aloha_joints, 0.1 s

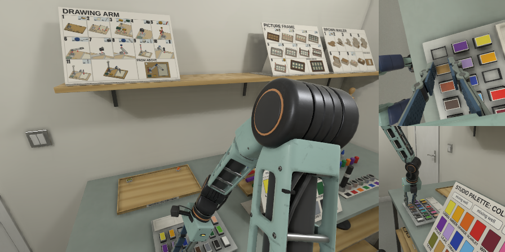R joints 43 22 30 135 25 35 -126, 354 26 43, 1 43 -90, 100 0 1, 29. Torso joints 344. Base. Camera 7 105 667, 87 -30 -39, -33 -95 0
[0.755, 0.385, 0.521, 2.350, 0.429, 0.606, -2.199, 0.21, 0.344, 0.000, 0.000, 0.000]

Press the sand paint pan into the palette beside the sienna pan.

[0.753, 0.381, 0.519, 2.353, 0.425, 0.604, -2.195, 0.14, 0.344, 0.000, 0.000, 0.000]
